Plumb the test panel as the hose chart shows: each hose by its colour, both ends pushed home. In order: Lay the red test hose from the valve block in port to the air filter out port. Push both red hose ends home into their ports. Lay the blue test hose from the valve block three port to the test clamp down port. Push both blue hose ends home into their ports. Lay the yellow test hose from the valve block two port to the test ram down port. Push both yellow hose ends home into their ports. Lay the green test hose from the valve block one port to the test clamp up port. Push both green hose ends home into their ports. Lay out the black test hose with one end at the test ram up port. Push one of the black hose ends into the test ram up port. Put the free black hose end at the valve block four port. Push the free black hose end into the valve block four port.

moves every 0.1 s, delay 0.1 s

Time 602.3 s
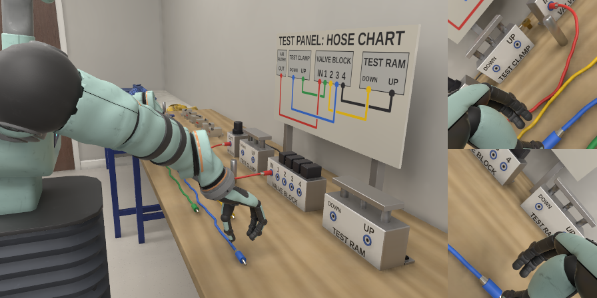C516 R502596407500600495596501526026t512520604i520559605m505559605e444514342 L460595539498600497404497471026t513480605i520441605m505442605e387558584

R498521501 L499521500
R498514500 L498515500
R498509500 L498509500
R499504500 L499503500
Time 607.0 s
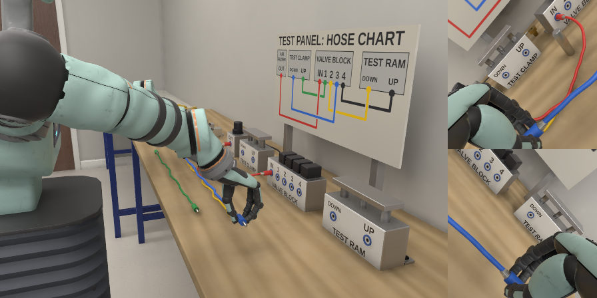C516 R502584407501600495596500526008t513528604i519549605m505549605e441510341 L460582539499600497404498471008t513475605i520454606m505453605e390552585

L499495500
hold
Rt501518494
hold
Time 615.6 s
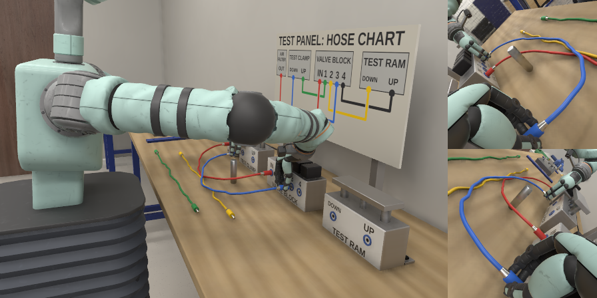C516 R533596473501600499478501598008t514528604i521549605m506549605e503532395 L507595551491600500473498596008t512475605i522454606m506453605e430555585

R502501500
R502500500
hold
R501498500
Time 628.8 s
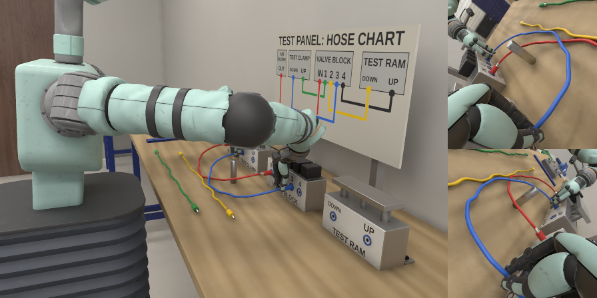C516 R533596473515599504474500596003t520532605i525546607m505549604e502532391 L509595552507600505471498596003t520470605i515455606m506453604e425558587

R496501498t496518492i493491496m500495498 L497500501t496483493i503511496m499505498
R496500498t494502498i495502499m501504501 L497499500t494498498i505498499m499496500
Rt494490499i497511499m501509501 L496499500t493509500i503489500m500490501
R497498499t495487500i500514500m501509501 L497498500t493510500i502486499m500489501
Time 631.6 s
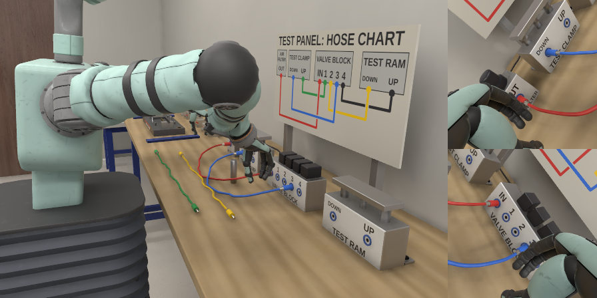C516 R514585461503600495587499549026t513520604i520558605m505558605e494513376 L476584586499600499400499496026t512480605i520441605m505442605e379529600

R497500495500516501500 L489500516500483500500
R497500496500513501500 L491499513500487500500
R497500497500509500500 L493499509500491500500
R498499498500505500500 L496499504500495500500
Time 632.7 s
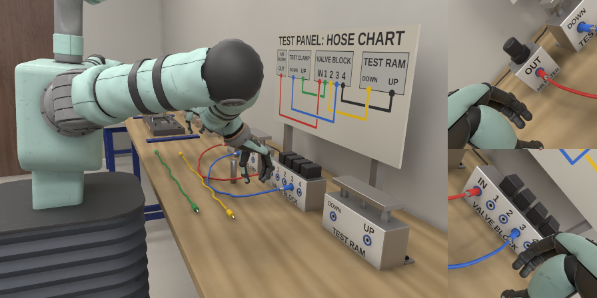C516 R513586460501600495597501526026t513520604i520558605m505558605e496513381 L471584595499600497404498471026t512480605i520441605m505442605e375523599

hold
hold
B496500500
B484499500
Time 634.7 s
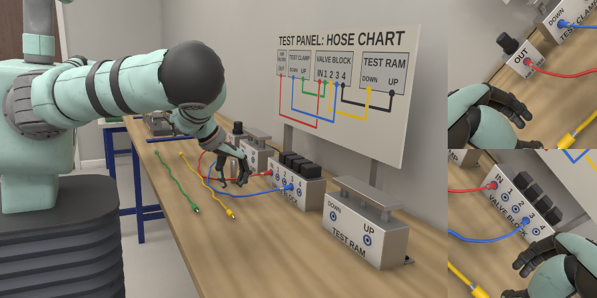C516 R499587455501600495596501526026t513520604i520558605m505558605e482513376 L456586589498600497404498471026t512480605i520441605m505442605e360523593

R499528502 L502526495
R500531503500499500500 L503531495
R500528502 L502527497
R500522500 L500520498
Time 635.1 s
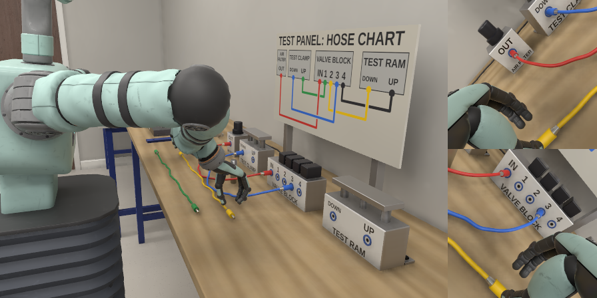C516 R499600456500600495596501527026t513520604i520558605m505558605e484522379 L457598587498600497404497471026t513480605i520441605m505442605e362535594

R499514498 L499514499
R498508498 L498509499
R499504499 L499504499
hold
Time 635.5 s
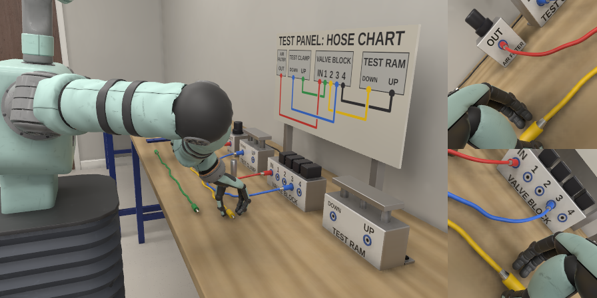C516 R499606456501600495596501527026t513520604i520558605m505558605e485527380 L456604587499600497404498471026t512480604i520441605m505442605e362541593

L500500499
hold
Rt500502500i500498500m500498500 Lt500497500i500503500m500503500
Rt500505500i500495500m500496500 Lt501495500i500505500m500505500
Rm500495500 Li500505500m500505500
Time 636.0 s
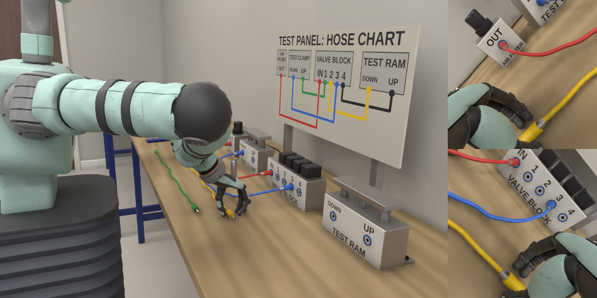C516 R499606456500600495596501527025t513520604i520558605m505557605e485527380 L457604587498600497404498471024t512480605i520443605m505443605e362542593

Rt500505500i500495500m500495500 Lt501494500i500505500m500505500
R500501499t500506500i500495500m500495500 L500501500t501494500i500505500m500505500
Ri500495500m500495500 Lt501493500i500505500m500505500
Rt500506500i500495500m500495500 Lt501492499i500505500m500505500
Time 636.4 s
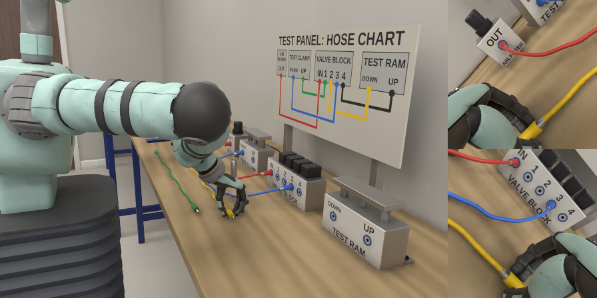C516 R498606456500600495596501527016t513523605i520551605m505551605e485527380 L456604587498600497404498471016t512478605i520449605m505449605e362542593

R501501500t500507499i500495500m500495500 Lt501491499i500505500m500505500
Rt500508499i500495500m500495500 Lt501490499i500506500m500505500
Rt500507498i499498499m500499499 Lt501492498i500502499m500502499
Rt501514496i499496498m500497498 Lt502485495i499504497m500504497
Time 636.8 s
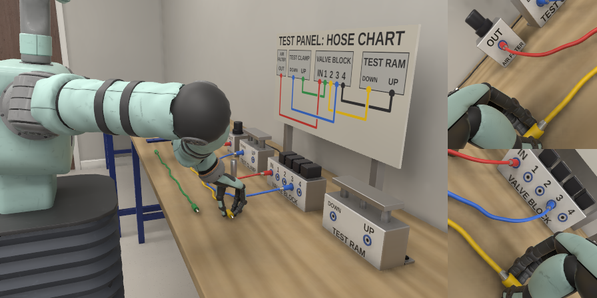C516 R498606456500600495596501527011t513523606i521547606m506547606e485527380 L456604587498600497404497471011t512477606i521453606m505453606e362542593

Rt502521493i498494497m499494496 Lt502478492i498506496m499506495
Rt502522492i498492497m499493496 Lt503477492i498507497m499507496
Rt502521493m499492496 Li498508497
Lt502480493
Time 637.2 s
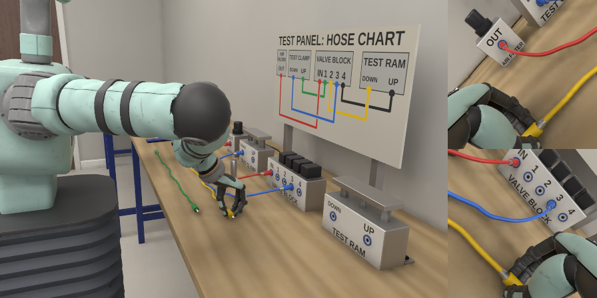C516 R498606456500600495596501527009t513526605i520547605m505547605e485527380 L456604587498600497404497471009t512474605i520453605m505453605e362542593

R500499499i499491496 L500499500m500508496
R498492498 L498492499
R494482497e498487497 L494482498
R488473495e497479495 L488472496
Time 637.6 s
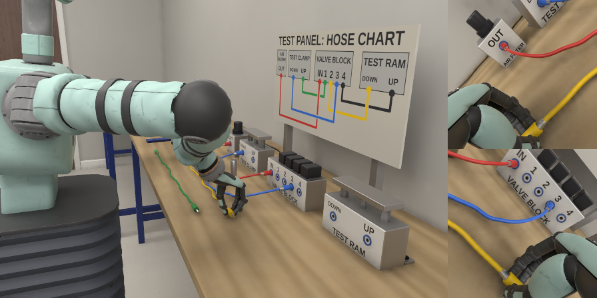C516 R498604456500600495596501527008t513526605i521547605m505547605e485527379 L456602587498600497404497471009t512474605i520453605m505453605e362541594

R484467493 L484467494
R489461494 L489461496
R495458496500501500500 L495458499
R495467496 L494466499
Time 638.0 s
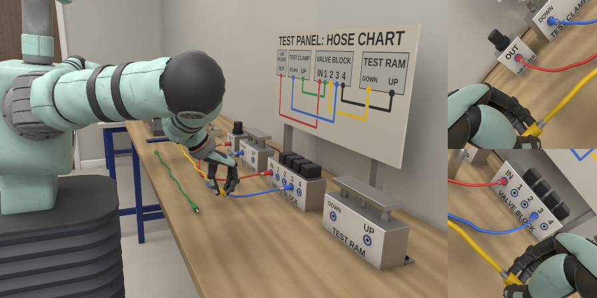C516 R493589454501600496596500527008t513526605i521547605m505547605e483517376 L451587586499600497404498471009t512474605i520453605m505453605e358523593

R492479496 L490478498
R493489497 L493488497
hold
L498497500
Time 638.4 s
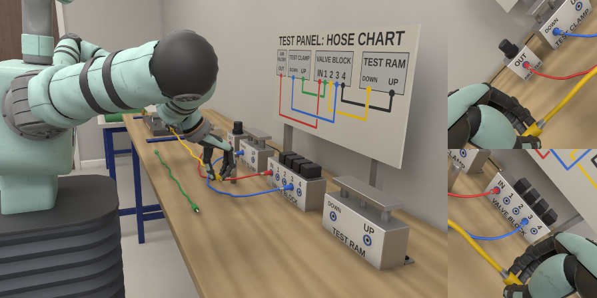C516 R491581453501600495596500527008t513526605i521547605m505547605e480510374 L449580585499600497404498471008t512474605i520453605m505453605e358505588

hold
hold
hold
B502498500
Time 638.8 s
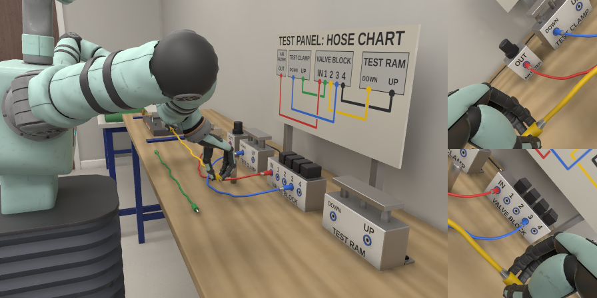C516 R491581453501600495596501527008t513526605i521547605m505547605e480510374 L449579585499600497404498471008t512474605i520453605m505453605e358503587

B510491501
B521481501
L505499497 B531472501
B536468502
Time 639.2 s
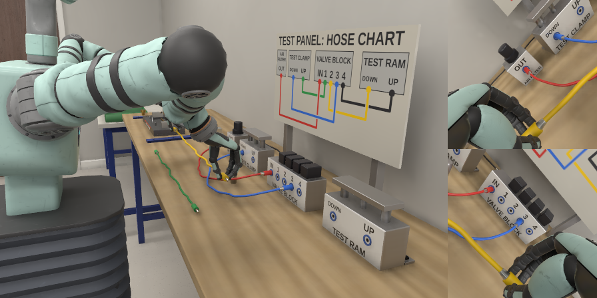C516 R497580450502600495596500527008t513526605i521547605m505547605e486510371 L455579582499600497404498470008t512474605i520453605m505453605e364504585

B535469502
B529474501
B519483500
hold
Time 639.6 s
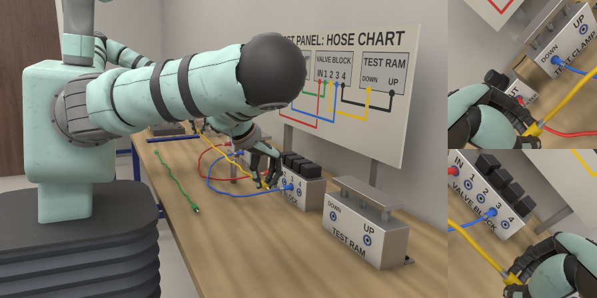C516 R518582442500600496596501527008t513526605i521547605m505547605e505510364 L476580574498600497405497470008t512474605i520453605m505453605e381504577

hold
hold
hold
hold
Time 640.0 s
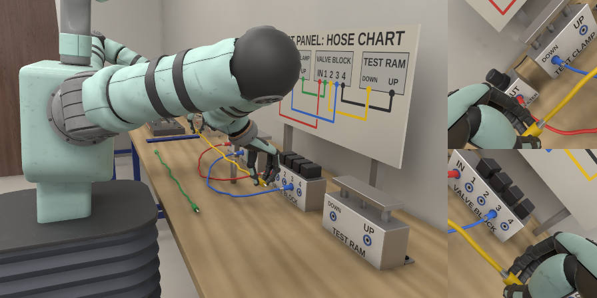C516 R516580443501600495596500527008t513526605i521547605m505547605e507510363 L473579575499600497405498470008t512474605i520453605m505453605e384503576

hold
hold
hold
hold
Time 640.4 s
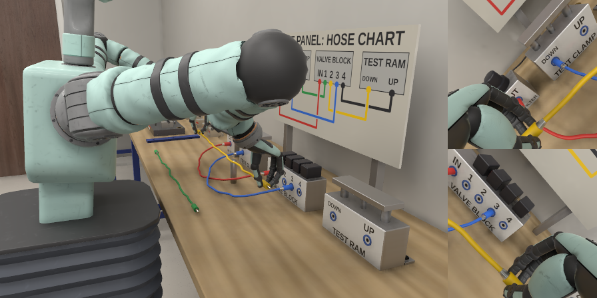C516 R518581442500600495596501527008t513526605i521547605m505547605e507510363 L475580574498600497405498470008t512474605i520453605m505453605e384504576

hold
hold
hold
R502497493499497499500 L504496486502504500500
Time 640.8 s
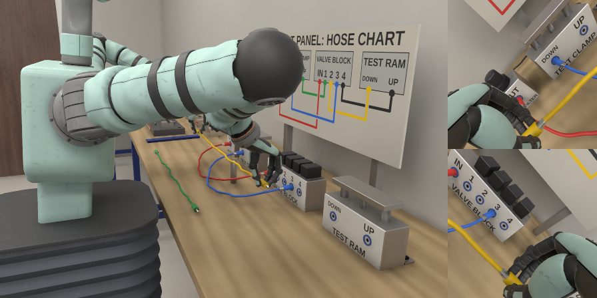C516 R517581443501600495596501527008t513526605i521547605m505547605e507510363 L474579574499600497405498470008t512474605i520453605m505453605e384504576

R503494487497493497500 L508494472504508500500
R505491482495489496500 L512492462506510500500
R507490479494487496500 L516491454507513500500
R508491478494486496500 L518490449508515500500
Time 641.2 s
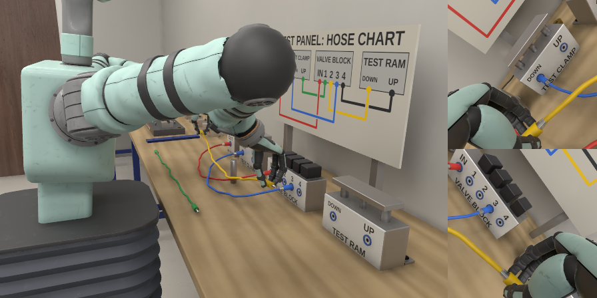C516 R519579436506599490592498539008t513526605i521547605m505547605e503509357 L479577561499600504402499482009t512474605i520453605m505453605e385521582

R509491477494486495500 L519489448508515500500
R509490476494486495500 L519490448508515500500
R507490476494486496500 L518490448508515500500
R507490476494486495500 L517489449507515500500
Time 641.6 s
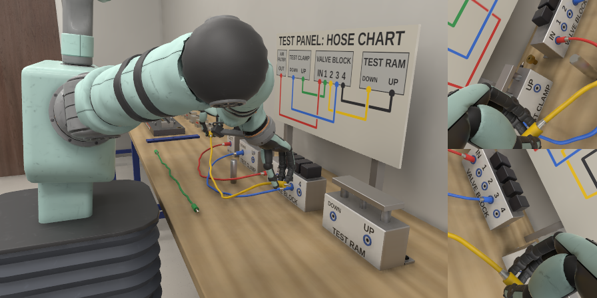C516 R524575426516597483581497558008t513526605i521547605m505547605e493508346 L489573538501599517400500505009t512474605i520453605m505453605e408539583

R507490477494486495500 L517489450507515500500
R505491481494485495500 L516490453507515500500
R504493486495484495500 L514492458506516499500e545506477
R502496491497484495500 L512495464504517499500e533510479
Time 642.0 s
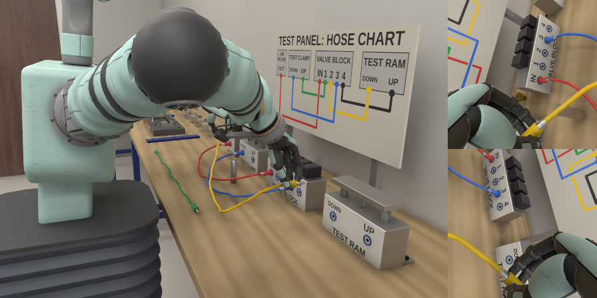C516 R528571416528594479565497576008t513526605i521547605m505547605e482507337 L498569516506596527404498528009t512474605i520453605m505453605e435542576

R500497497498484495500 L510498470503517499500e523511482
R498498501498484495500 L508499474502517498500
R497499503498484495500t503519493i497490496 L506499476501516498500
R497500504499483495500 L506499478501516498500
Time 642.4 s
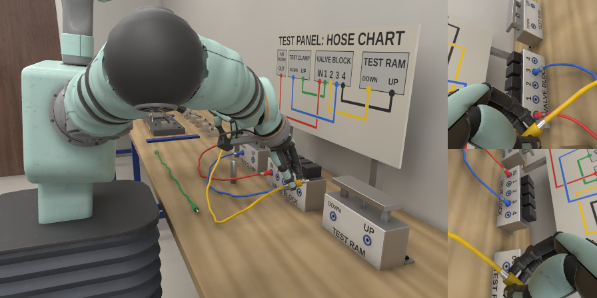C516 R529571415540591485544496590008t513526605i521547605m505547605e477507334 L503568502515594530415497552009t512474605i520453605m505453605e447546567

R497500505499483496500 L506500478501517498500
R497500506499484496500 L506500478501517498500
R497500506500484495500 L506500479501517498500
R496500505500483495500 L506500480501517498500
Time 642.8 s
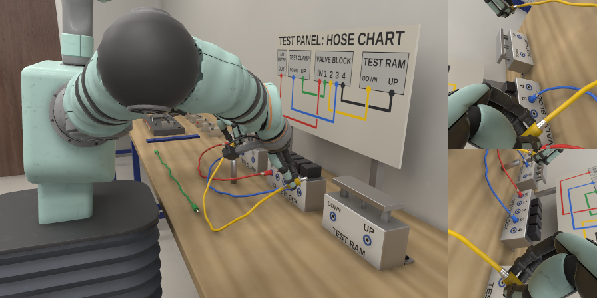C516 R528572417549587495519495598008t513526605i520547605m505547605e476507333 L507568490525593527431497572009t512474605i520453605m505453605e452550562

R496501505499483496500 L506500479501516498500
R498502505499483496500 L506501479501516498500e508512486
R499504506499483496500 L508504481500517499500e506513486
R503511507498485499500 L511511484499515503500e504513487
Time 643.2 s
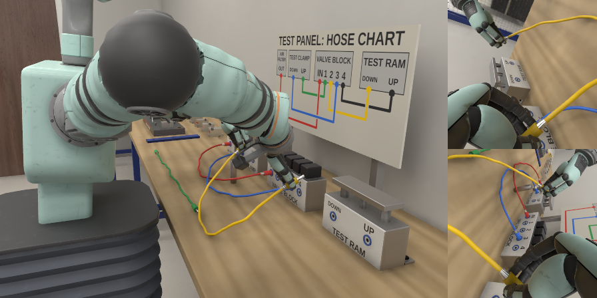C516 R528573420554584508493495600008t513526605i520547605m505547605e476507333 L511569479533592521452497588009t512474605i520453605m505453605e455554556

R507518508498487502500 L513518489498513506500
R510524508498491505500 L515523496496509508500
R512527508497496507500 L515527501495504510500
R513529508497498508500e527512518 L514528504495502511500
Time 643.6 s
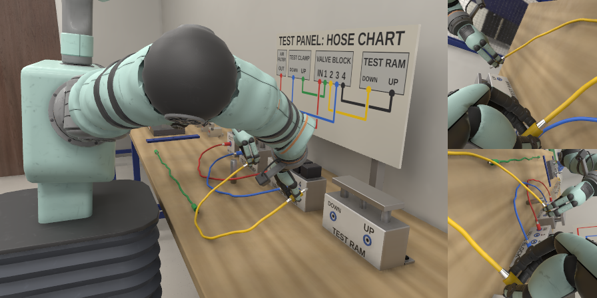C516 R532583423547587514477497597008t513526605i520547605m505547605e484510338 L517579474526596512468497595009t512474605i520453605m505453605e457560551

R513529506497498508500e526512520 L513527505496502510500
R510524505498498507500 L511523504497502509500
R507518504498499505500 L508518503497501507500
R503509502 L504509502
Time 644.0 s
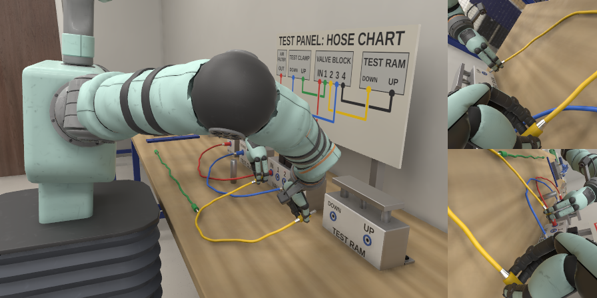C516 R537595426536593512474498597008t513526605i520547605m505547605e495516345 L523592476510599506471497596009t512474605i520453605m505453605e457564548

R500501501
L498498501500500500500
Rt501519494m500491496
hold
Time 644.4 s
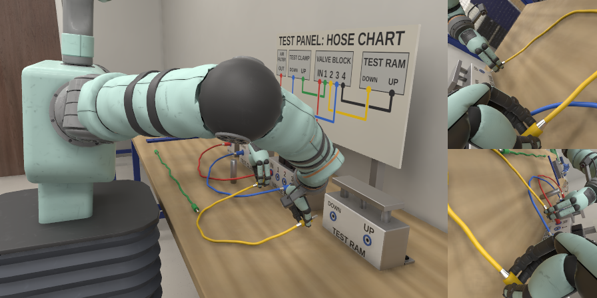C516 R537597426535593511474498597008t513526605i520547605m505547605e497518347 L523594476509600505471498596009t512474605i520453605m505453605e457565547

hold
hold
hold
R498498501 L498498502
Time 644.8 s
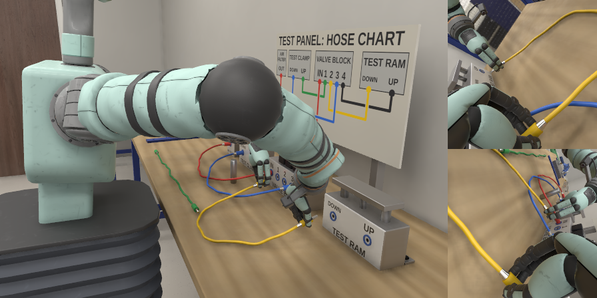C516 R538597426535593511474498597008t513526605i520547605m507547605e497518347 L523594476509600505471498596009t512474605i520453605m505453605e457565547

L499498502
L499498501
R499498501
hold
R503499502t502522492m498491495 L503500502500499500500t501479492i498510496
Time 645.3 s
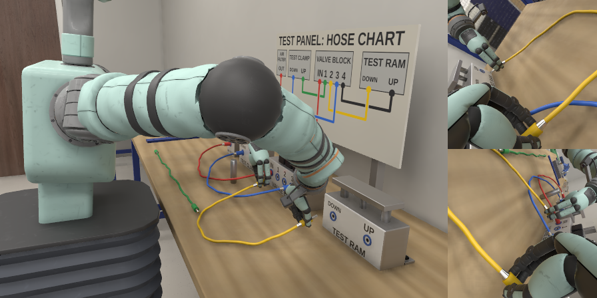C516 R537597426535593511474498597008t513526605i520547605m507547605e497518347 L523593476509599505471498596009t512474605i520453605m505453605e457565547

R509501505 L510502504t501478492m499509496
R515502507500501503500m498490495 L515503505501499498500t502478492
R518501507498502507500 L516504506502498494500
R516498506497502509500 L514502506
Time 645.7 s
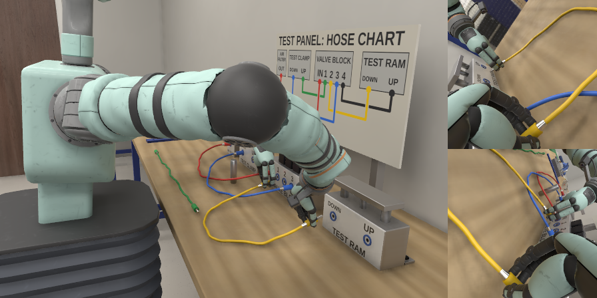C516 R542598428533594511475498597008t513526605i520547605m505547605e500520350 L528595478509599506470497595008t511474605i520453605m505452605e458565545

R511495505497501509500 L510498506499499502500
R507495504497500508500 L506497503498500506500
R503498503498500505500 L503498500498500506500
R501498502498500504500 L502499500498500504500
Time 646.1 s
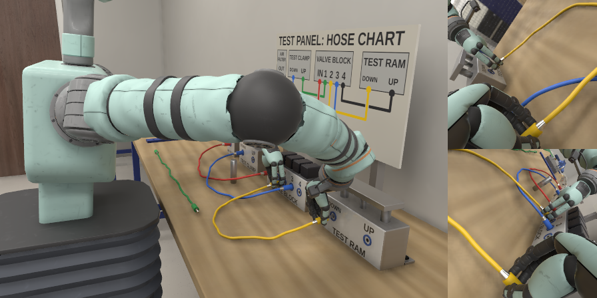C516 R547598429520598506476499597008t513526605i520547605m505547605e505522356 L533595480508600505469497595008t511474605i520453605m504452605e460564543

R501496500498500504500 L501496502498500503500
R501496500498501503500e504507505 L500495503499499504500
R501497502499500503500 L501497502499500504500
R501498501499500503500 L501499500499500502500
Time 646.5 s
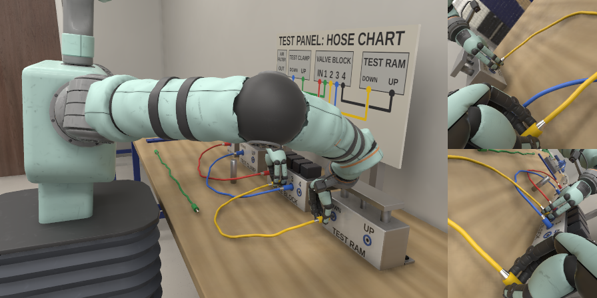C516 R547597429514599503477500597008t513526605i520547605m505547605e506523359 L534595480501600503468497595008t511474605i520453605m504452605e462562542

hold
L499498500500500500500
R499498501
hold
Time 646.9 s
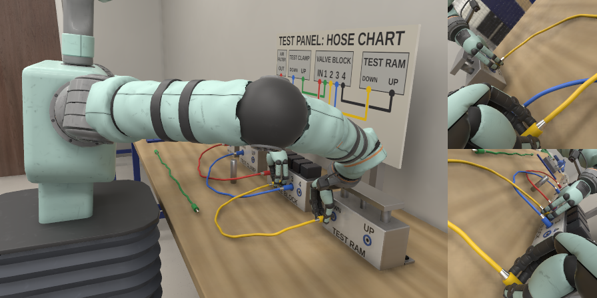C516 R548597430511599502477500597008t513526605i520547605m505547605e507524360 L534595480499600502469498595008t512474605i520453605m504453605e463562541

R500498501500500500500 L500498501500500501500
R501498502499500502500e503507505 L501499501499500503500
R502498502499500504500e504508507 L502498501498500503500
R503497502499500504500e504506507 L502496502499500503500
